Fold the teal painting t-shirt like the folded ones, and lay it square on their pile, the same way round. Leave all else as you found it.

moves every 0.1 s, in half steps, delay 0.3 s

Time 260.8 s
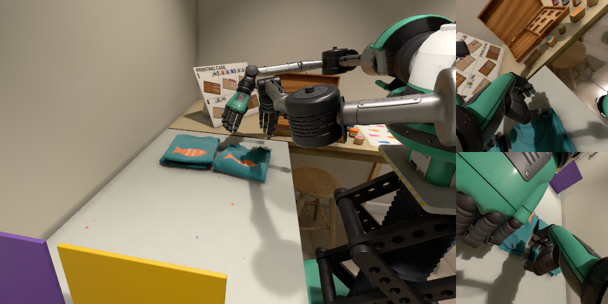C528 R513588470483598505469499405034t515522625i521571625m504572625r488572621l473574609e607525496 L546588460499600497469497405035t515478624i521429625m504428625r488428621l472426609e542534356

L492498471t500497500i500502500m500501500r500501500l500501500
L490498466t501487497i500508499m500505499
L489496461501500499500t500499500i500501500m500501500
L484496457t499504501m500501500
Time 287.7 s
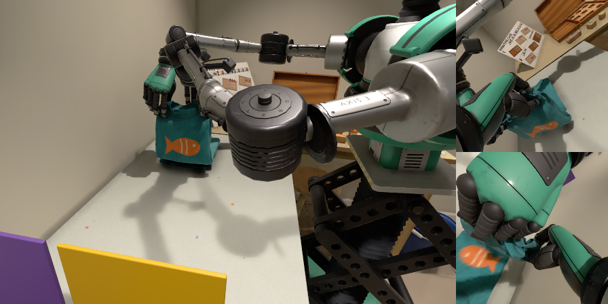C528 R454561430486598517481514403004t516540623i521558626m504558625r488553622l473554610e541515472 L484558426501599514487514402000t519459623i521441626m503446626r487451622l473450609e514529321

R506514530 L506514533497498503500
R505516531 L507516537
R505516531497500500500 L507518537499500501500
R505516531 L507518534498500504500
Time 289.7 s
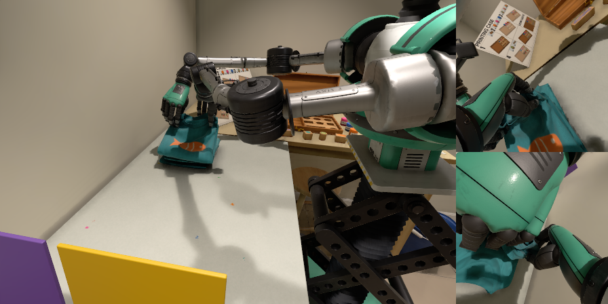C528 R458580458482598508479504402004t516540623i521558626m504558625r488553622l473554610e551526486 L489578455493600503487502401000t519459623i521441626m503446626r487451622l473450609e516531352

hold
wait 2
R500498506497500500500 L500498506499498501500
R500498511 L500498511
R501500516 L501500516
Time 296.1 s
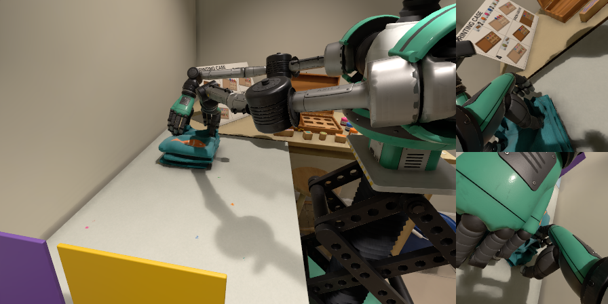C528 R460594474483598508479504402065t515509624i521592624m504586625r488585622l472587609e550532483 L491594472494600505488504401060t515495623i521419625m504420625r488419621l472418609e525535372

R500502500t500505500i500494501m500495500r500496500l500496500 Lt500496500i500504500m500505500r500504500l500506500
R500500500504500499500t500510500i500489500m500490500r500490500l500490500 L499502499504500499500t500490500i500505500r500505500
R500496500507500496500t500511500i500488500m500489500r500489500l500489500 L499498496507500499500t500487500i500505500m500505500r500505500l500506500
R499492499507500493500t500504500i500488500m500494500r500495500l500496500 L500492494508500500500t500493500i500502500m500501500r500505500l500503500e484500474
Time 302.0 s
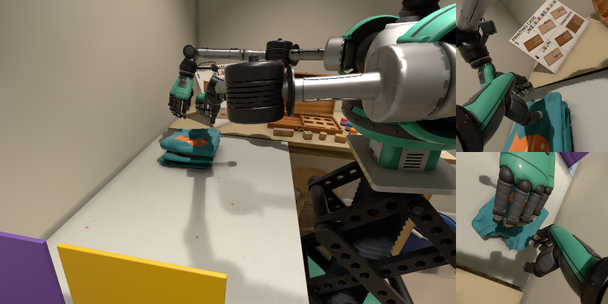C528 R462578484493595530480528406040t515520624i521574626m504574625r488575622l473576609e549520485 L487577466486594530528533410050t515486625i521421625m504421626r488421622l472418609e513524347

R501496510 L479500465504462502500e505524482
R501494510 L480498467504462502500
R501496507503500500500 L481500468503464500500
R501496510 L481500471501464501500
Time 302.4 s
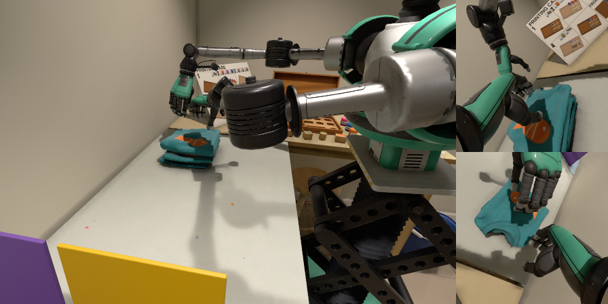C528 R462577486493595531480529407040t515520624i521574626m504574625r488575622l473576609e549520485 L483577458479594527551535421050t515486625i521421625m504421626r488421622l472418609e513530340

R500496508 L481500471503464503500
R501496507 L482500475503466503500
R503496506 L482500478501470501500
R501494507 L484502480500472503500
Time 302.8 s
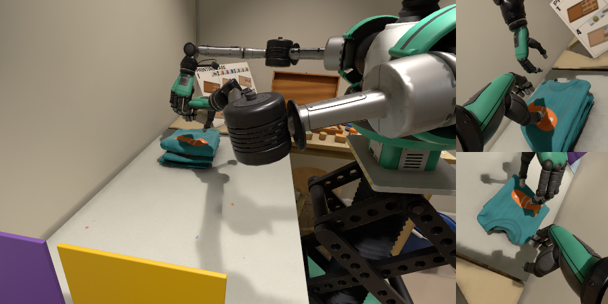C528 R462576488493594533479531407040t515520624i521574626m504574625r488575622l473576609e549519485 L478577450471593523570537439050t515486625i521421625m504421626r488421622l472418609e515535339

R500496506 L484500482500474503500e501500516
R501498504501500499500 L485500487501478501500
R501498504 L489500491501482501500
L493500493500486500500
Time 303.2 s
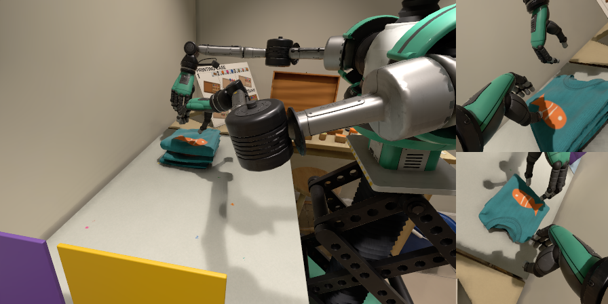C528 R462575490493594533479530407040t515520624i521574626m504574625r488575622l473576609e549519485 L474577445464592517582539458050t515486625i521421625m504421626r488421622l472418609e516538340

L497498494
R500498500 L500500497499498501500
hold
L501500501500500500500
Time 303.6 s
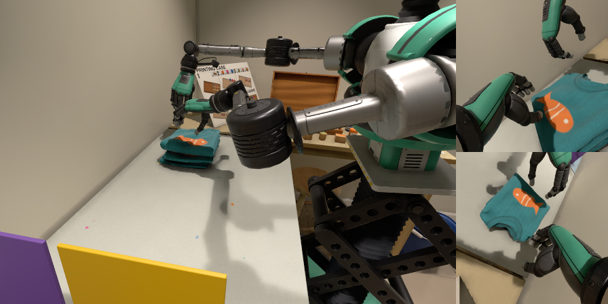C528 R462575491493594533480531407040t515520624i521574626m504574625r488575622l473576609e548518484 L471577442462592513587540471050t515486625i521421625m504421626r488421622l472418609e516538343

hold
L500498500
Lt504498500i500496500m500499500
Lt530482498i501481498m500488501r500495501l500499500
Lt550460486i503460491m500464500r499483500l497492498
Lt547441468i505447477m500444489r497460494l493480493
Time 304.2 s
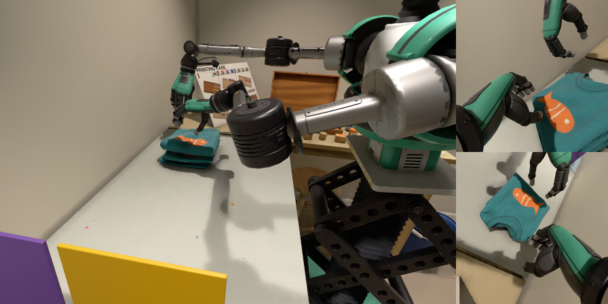C528 R462575491493594533480531407040t515520624i521574626m504574625r488575622l473576609e548518484 L471577442461591512587540471050t515486625i521421625m504421626r488421622l472418609e516538343

Lt517434456i504459476m500444477r496450483l491471486
Lt488447462m500464478r496456476l492472481
Lt485472480i501492491l495481485
Lt491490493m500495494
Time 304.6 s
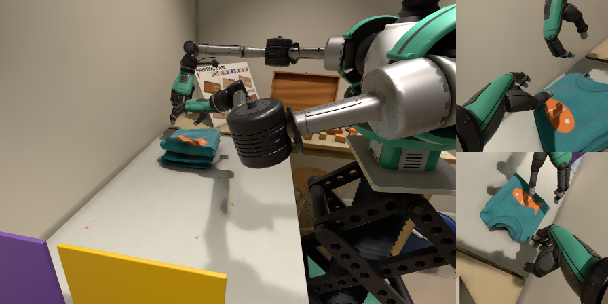C528 R462575491493594533480531407040t515520624i521574626m504574625r488575622l473576609e548518484 L471577442461591512587540471052t566448611i524380616m504383625r486400622l469409607e516538343

Lt495497499l499495495
L500502500t496499501r500499499
L500508500t497499500
L501516501501500501500
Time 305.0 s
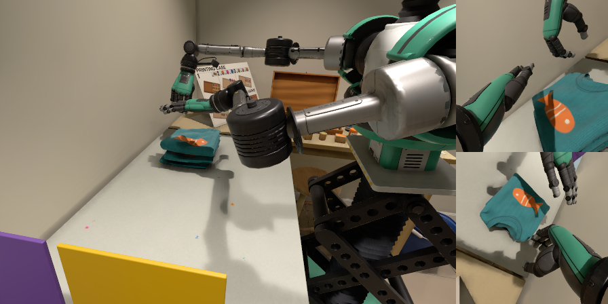C528 R462575491493594533480531407040t515520624i521574626m504574625r488575622l473576609e548518484 L471577442461591512587540471030t559398575i526358598m504348603r482356598l461379588e516538343

L501522501
L501528501
L501532501500500503500
L501536501501500504500
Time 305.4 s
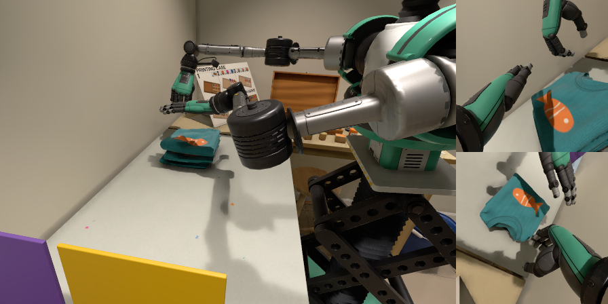C528 R462575491493594533480531407040t515520624i521574626m504574625r488575622l473576609e548518484 L471579442461591512587541472029t555396575i527357597m504347602r482355597l460377585e517539343

L501538501e507512504
L501538504501500501500e507510507
L501540504501500504500e508514509
L503542503
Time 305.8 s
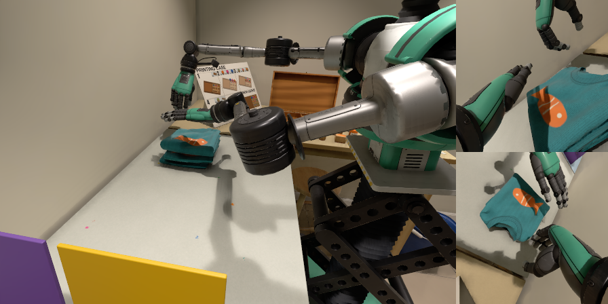C528 R462575491493594533480531407040t515520624i521574626m504574625r488575622l473576609e548518484 L471586443459591513586543472029t555396575i527357597m504347602r482355597l460377585e518543344

L501540501
L500536503503500503500
L503536503
L503532503500500503500
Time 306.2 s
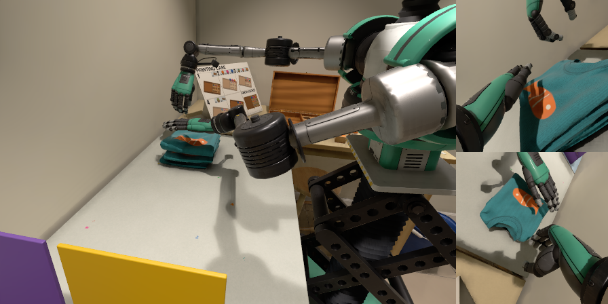C528 R462575491493594533480531407040t515520624i521574626m504574625r488575622l473576609e548518484 L471595444458590513585544472029t555396575i527357597m504347602r482355597l460377585e520546346

L501528501500500503500
L501522501
L501518501
L501512501
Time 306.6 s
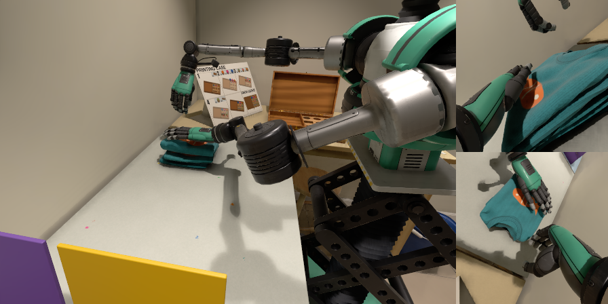C528 R462575491493594533480531407040t515520624i521574626m504574625r488575622l473576609e548518484 L471603444456589514584546472029t555396575i527357597m504347602r482355597l460377585e522549348

L500504500501500501500
hold
hold
hold
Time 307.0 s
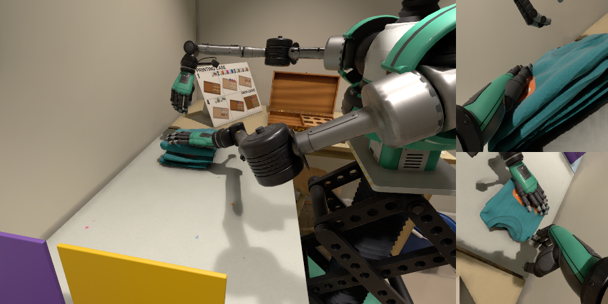C528 R462575491493594533480531407040t515520624i521574626m504574625r488575622l473576609e548518484 L471607445456589514584547473029t555396575i527357597m504347602r482355597l460377585e524551349

L500500500
L500502500499500499500
L501504499
L501504499500500497500e497494500
L501506499
L503506500
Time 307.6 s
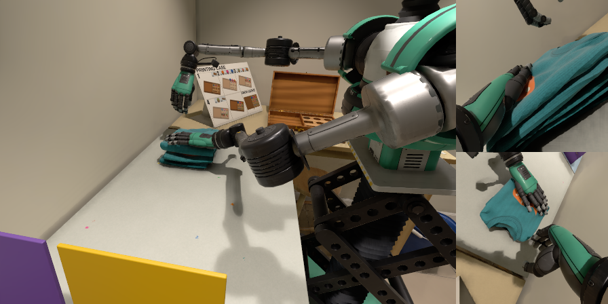C528 R462575491493594533480531407040t515520624i521574626m504574625r488575622l473576609e548518484 L471607445456588514584547473029t555396575i527357597m504347602r482355597l460377585e524551349

L503508500499500499500
L500508500
L501508499499500499500t501500500
L501508499499500496500
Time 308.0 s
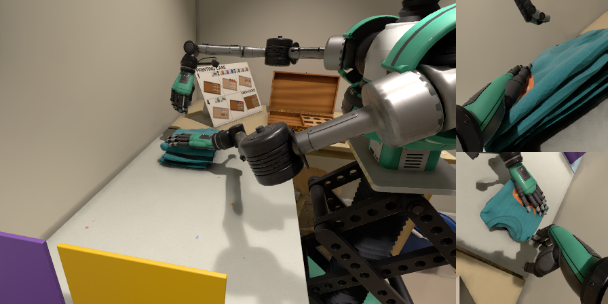C528 R462575491493594533480531407040t515520624i521574626m504574625r488575622l473576609e548518484 L472609444457589514585546473029t555396575i527357597m504347602r482355597l460377585e524551349

L501508499
L501508499
L501508499499500499500t501501500
L501508499
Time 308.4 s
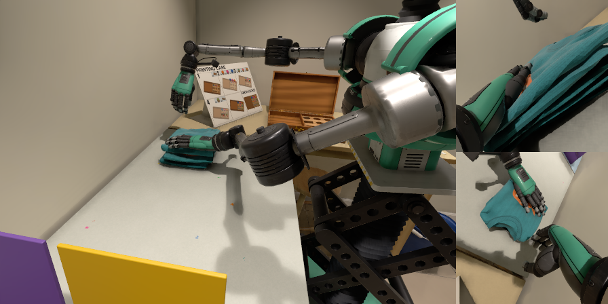C528 R462575491493594533480531407040t515520624i521574626m504574625r488575622l473576609e548518484 L472610444458590514585544472029t556396574i527357596m504347601r482355597l460377585e524551350

L501508499r500501501
L500500500500500500500m500500501
L500498500499500499500t501500501i500501502
hold
